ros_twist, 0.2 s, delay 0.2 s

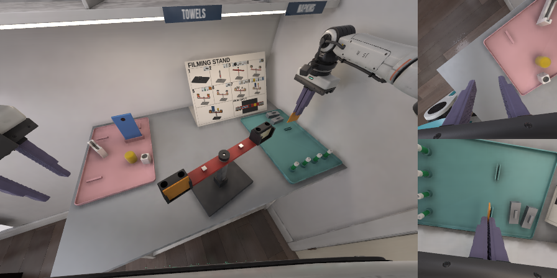R 615 -410 990, 2 -6 -100, 96 30 0, 2. L 300 340 1057, 0 0 -100, 98 -19 0, 45. Base. Head -3 48. Camera 149 -4 1354, 67 -3 -74, -5 -100 0

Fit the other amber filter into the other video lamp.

right_twist: {linear: {x: -0.038, y: 0.047, z: 0.061}, angular: {x: -0.04, y: 0.00, z: 0.04}}
right_gripper: {position: 0.003}
left_twist: {linear: {x: 0.000, y: 0.000, z: 0.000}, angular: {x: 0.00, y: 0.00, z: 0.00}}
left_gripper: {position: 0.045}
cmd_vel: {linear: {x: 0.000, y: 0.000}, angular: {z: 0.00}}
head: {pan: 0.00, tilt: 0.00}
